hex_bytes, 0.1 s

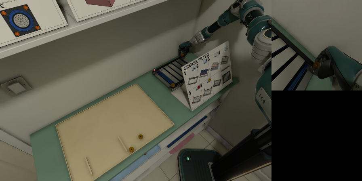R 339 744 1008, 0 100 1, -69 -1 73, 10, tips 14 29 124, 15 65 125, 6 44 67, -10 42 59, -22 41 54. Base. Camera 1649, -5 76 65, 100 7 0

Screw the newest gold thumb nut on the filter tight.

8028048028008018C7FFF8008008008037F3803800800800800800800800800800800800800
